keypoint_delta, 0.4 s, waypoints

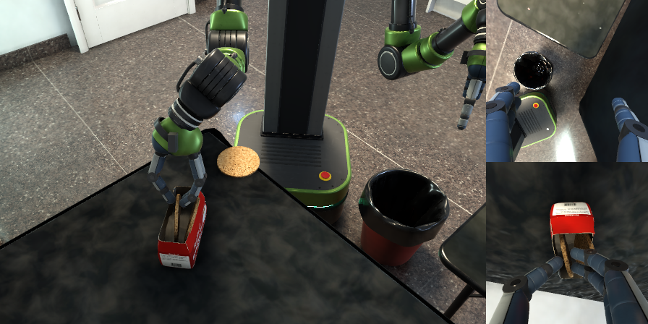R -124 607 497, -5 89 -46, 100 1 -7, 10, tips 0 -14 145, 12 13 146, -12 13 146. L 514 602 756, 4 99 -14, -50 -10 -86, 126, tips 0 75 145, 12 -74 147, -12 -74 147. Camera 704, 0 72 70, 100 0 0

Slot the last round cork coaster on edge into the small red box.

R514485502495499500504499500t500500500i500500500m500500500 L500500500500500500501500500
